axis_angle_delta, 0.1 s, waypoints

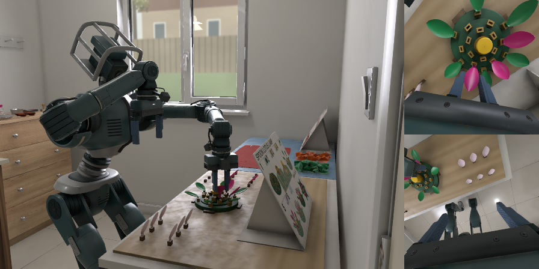R 377 -178 295, 0 0 -100, 0 -100 0, 110. L 543 14 97, 0 0 -100, 69 73 0, 31. Base. Camera 1065 -1068 496, -48 86 -17, 88 48 0

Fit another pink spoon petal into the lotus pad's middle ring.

right position: 0.0 0.0 0.0
left position: -0.1 0.1 -0.6; gripper: 2.7
base: -0.1 0.0 0.0
